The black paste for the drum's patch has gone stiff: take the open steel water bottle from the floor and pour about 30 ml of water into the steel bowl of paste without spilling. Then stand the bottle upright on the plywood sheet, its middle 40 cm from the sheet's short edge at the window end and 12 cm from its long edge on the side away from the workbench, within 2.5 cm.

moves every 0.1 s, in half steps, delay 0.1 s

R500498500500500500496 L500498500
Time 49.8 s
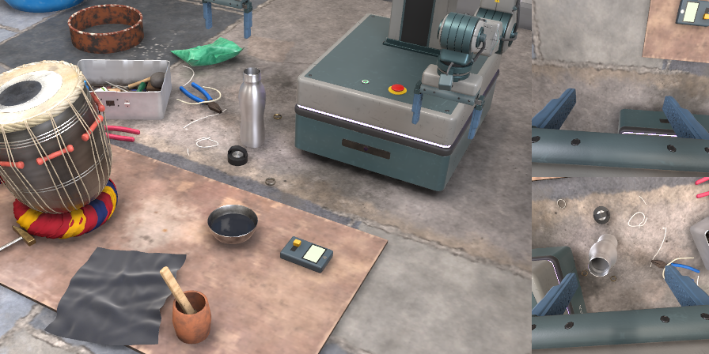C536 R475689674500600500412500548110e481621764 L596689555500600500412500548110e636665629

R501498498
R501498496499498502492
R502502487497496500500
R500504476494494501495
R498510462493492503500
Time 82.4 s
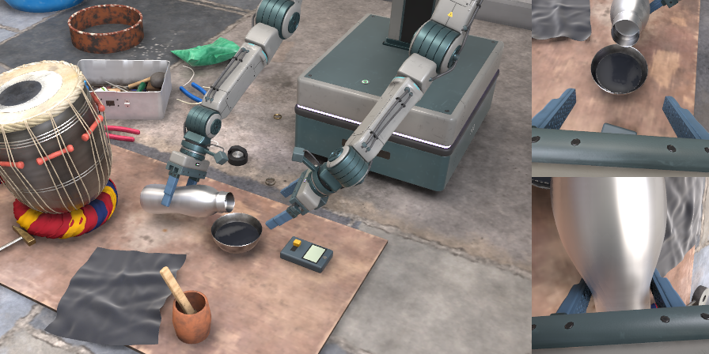C536 R446759574467579449456439434067e509675670 L508744554432571521529500596110e598665605

R504500501503500507500
R503498500
R503498500501500506500
R500498500501500506500
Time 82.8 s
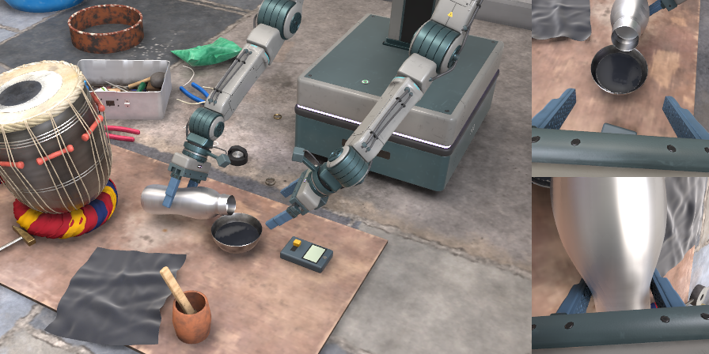C536 R446760574464579450458439433067e510675670 L508744554432571521529500596110e598665605

R503498500501500506500
R503498500502500504500
R503498500502500504500
hold
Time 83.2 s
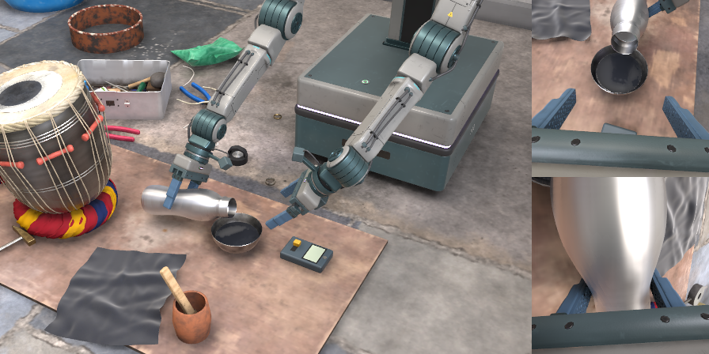C536 R446760574462578451460438433067e511675669 L508744554432571521529500596110e598665605

R502496501500500503500
R500494500500500503500
hold
R500494500
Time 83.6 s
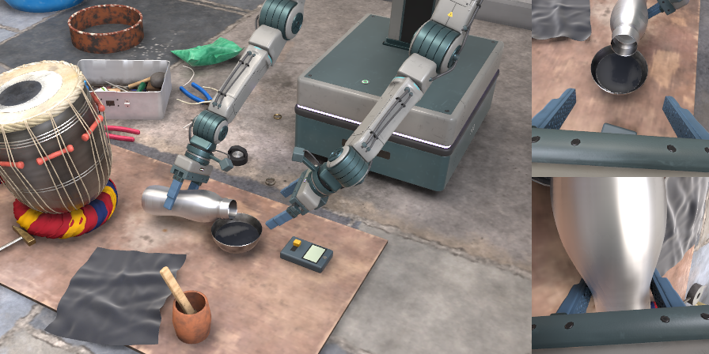C536 R446761574461578451461438432067e511675668 L508744554432571521529500596110e598665605

hold
hold
hold
hold
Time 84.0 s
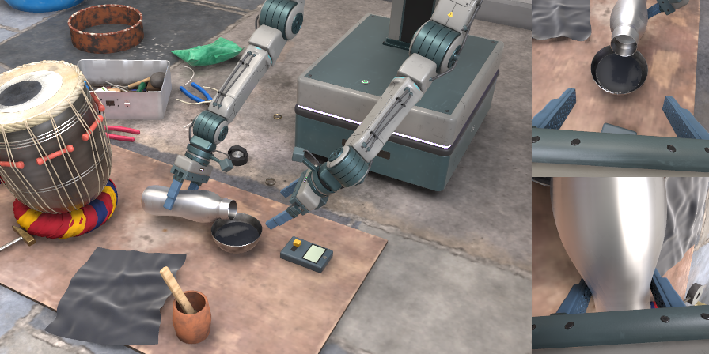C536 R446761574461578451461438432067e511675668 L508744554432571521529500596110e598665605

hold
hold
hold
hold
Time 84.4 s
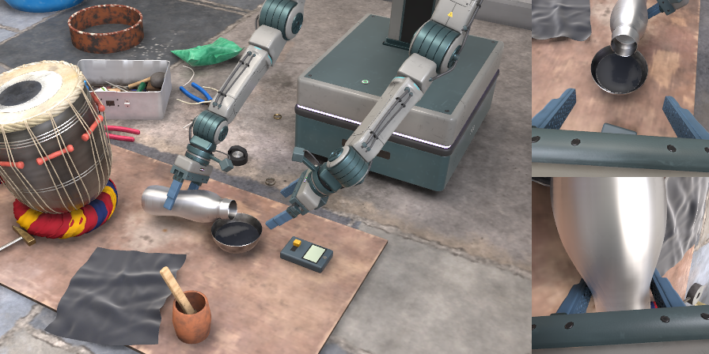C536 R446761574461578451461438432067e511675668 L508744554432571521529500596110e598665605

hold
hold
hold
R500492500
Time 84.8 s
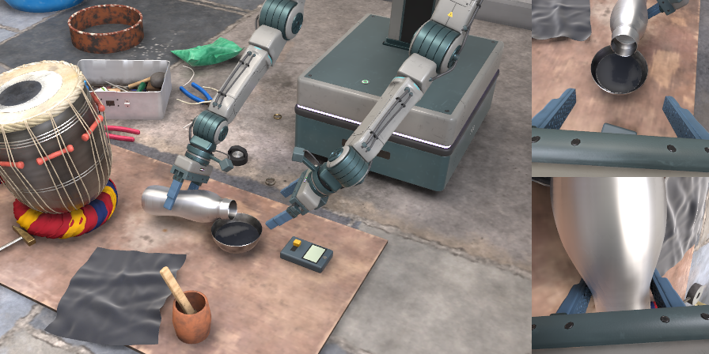C536 R446761574461578451461438432067e511675668 L508744554432571521529500596110e598665605

R500490500500500503500
hold
R502490501500500503500
R502490501500500503500
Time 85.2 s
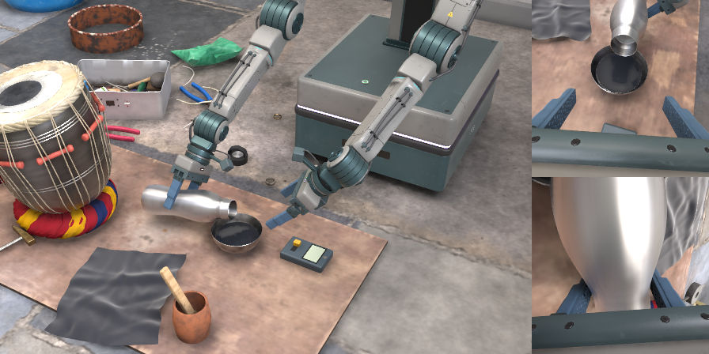C536 R446760574460578452461438432067e511675668 L508744554432571521529500596110e598665605

R500490500
R500490500500500503500
R500490500500500503500
R500490500
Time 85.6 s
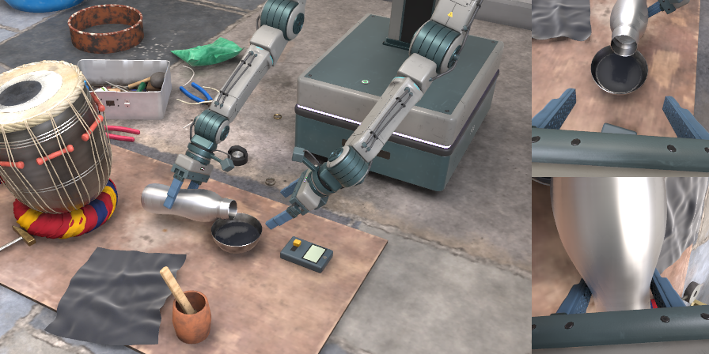C536 R446760574459578452462438432067e512675669 L508744554432571521529500596110e598665605

hold
R500492500
hold
hold
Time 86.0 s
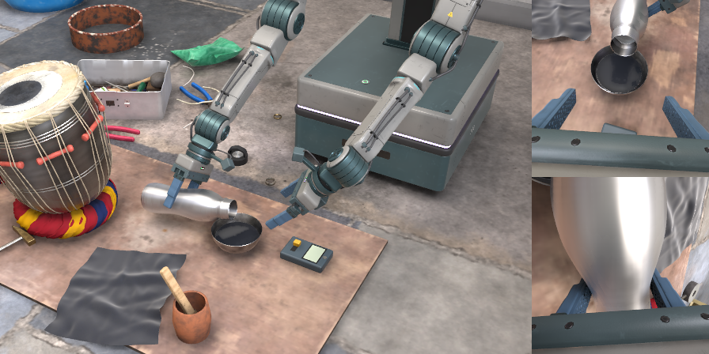C536 R446759574458577452462438431067e512675669 L508744554432571521529500596110e598665605

hold
hold
hold
hold
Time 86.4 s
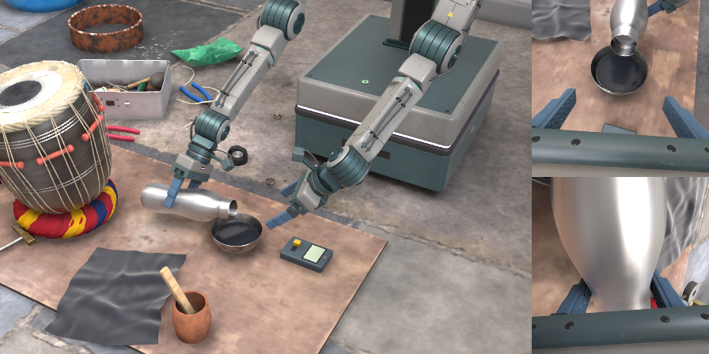C536 R446759574458577452462438431067e512675669 L508744554432571521529500596110e598665605

hold
hold
hold
hold
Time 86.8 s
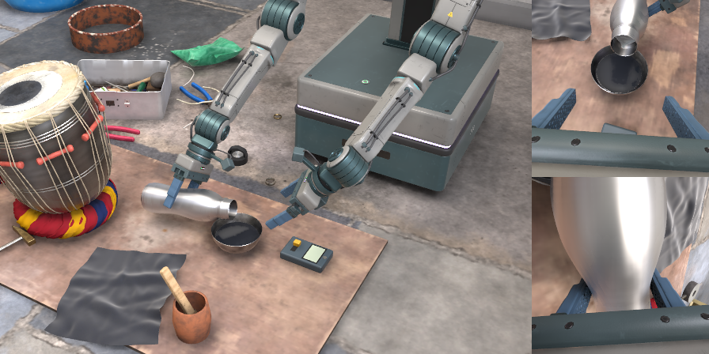C536 R446759574458577452462438431067e512675669 L508744554432571521529500596110e598665605

hold
hold
hold
hold
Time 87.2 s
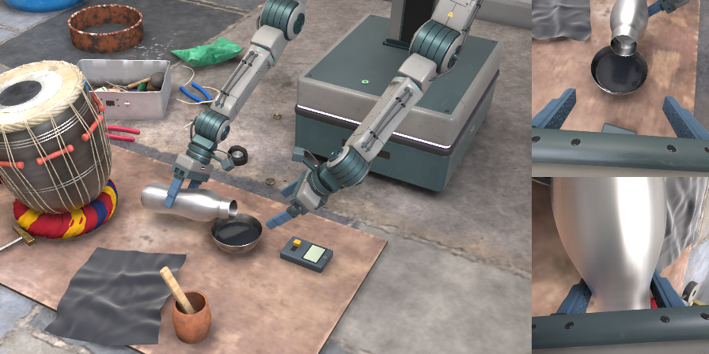C536 R446759574458577452462438431067e512675669 L508744554432571521529500596110e598665605

hold
R500492500500500503500
hold
hold
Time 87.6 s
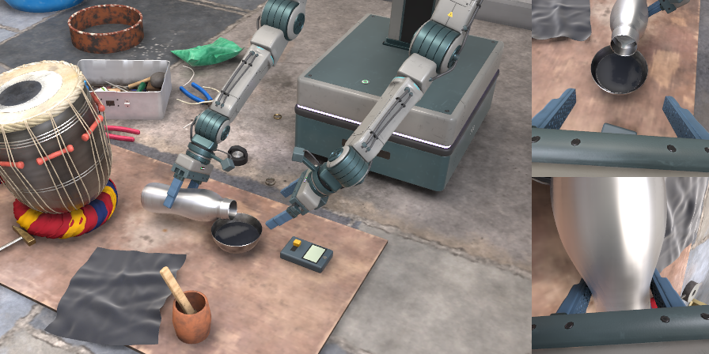C536 R446759574458577453463438431067e512675669 L508744554432571521529500596110e598665605

hold
hold
hold
R502492501
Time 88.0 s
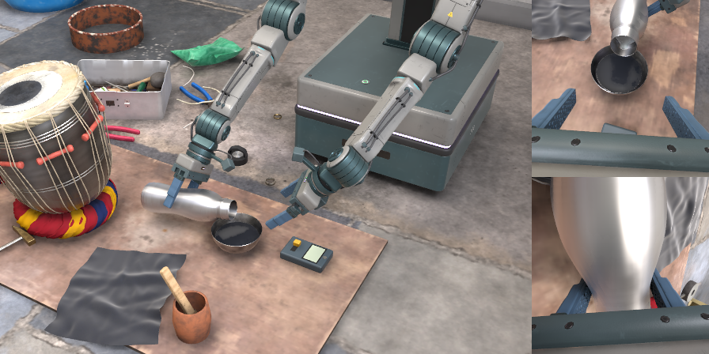C536 R446759574458577453463438431067e512675669 L508744554432571521529500596110e598665605

hold
hold
hold
hold
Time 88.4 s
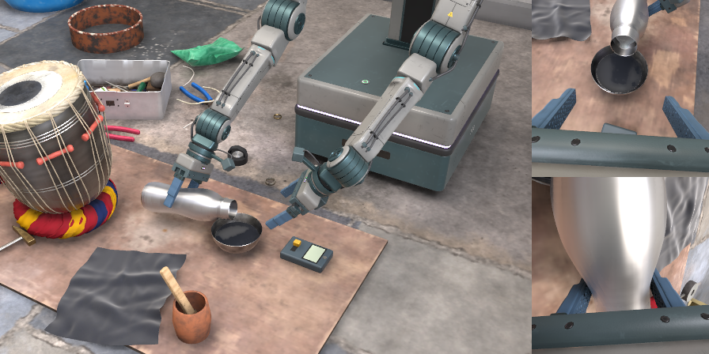C536 R446759574458577453463438431067e513676669 L508744554432571521529500596110e598665605

hold
hold
hold
R500492500
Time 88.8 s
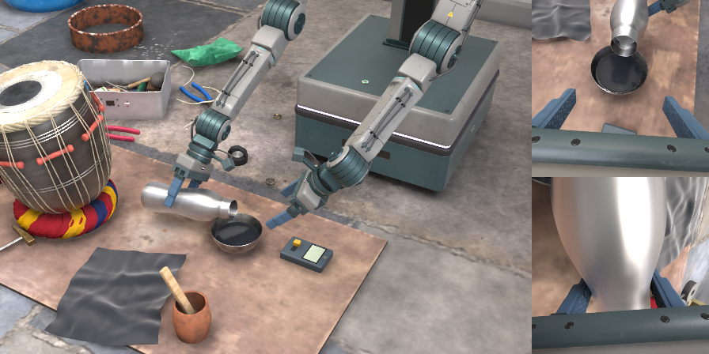C536 R446759574458577453463438431067e513676669 L508744554432571521529500596110e598665605

hold
R500492500500500503500
R500492500
hold
